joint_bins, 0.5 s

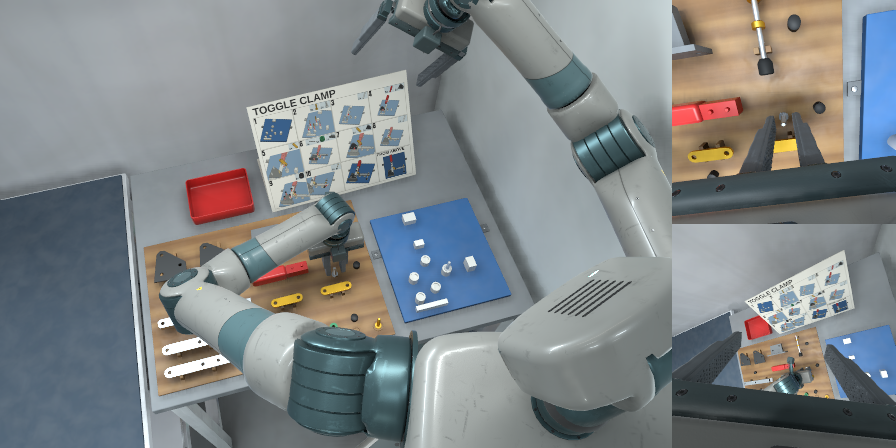R joints 84 -10 -49 69 62 -97 72, 683 221 557, 23 43 -87, -2 -89 -45, 128. L joints 31 46 -57 102 50 -84 69, 502 307 37, 0 0 -100, 38 -92 0, 26. Torso joints 928. Camera -100 211 1292, 50 8 -86, 13 -99 -1

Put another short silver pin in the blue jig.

128 128 128 128 128 128 128 255 128 128 128 127 128 128 128 1 128
